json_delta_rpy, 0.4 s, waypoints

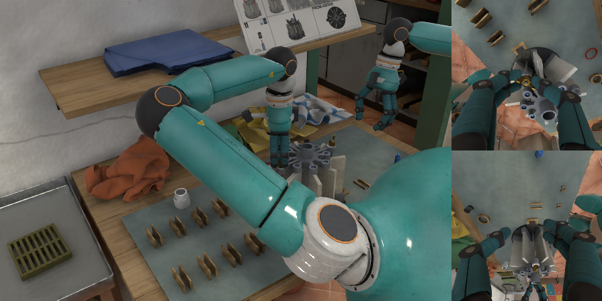R 428 -252 193, 0 26 -97, -100 0 0, 53, tips 0 -36 145, 12 35 146, -12 35 146. L 412 66 201, 0 0 -100, 81 -59 0, 15, tips 0 16 145, 12 -16 146, -12 -16 146. Base. Camera -257 574 753, 74 -41 -53, -51 -86 -6

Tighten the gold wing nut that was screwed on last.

{"right": {"position": {"x": 0.1, "y": 0.8, "z": 0.1}, "rotation": {"roll": 0.0, "pitch": 0.1, "yaw": -0.3}, "grip": 0.43, "thumb": {"thumb_x": 0.0, "thumb_y": -0.3, "thumb_z": 0.0}, "index": {"index_x": 0.0, "index_y": 0.6, "index_z": 0.0}, "middle": {"middle_x": 0.0, "middle_y": 0.5, "middle_z": -0.1}}, "left": {"grip": 0.09, "thumb": {"thumb_x": 0.0, "thumb_y": -0.5, "thumb_z": -0.1}, "index": {"index_x": 0.0, "index_y": 0.4, "index_z": 0.8}, "middle": {"middle_x": 0.0, "middle_y": 2.1, "middle_z": -0.1}}, "base": {"forward": 0.0, "left": 0.1, "turn_left": 0.0}}
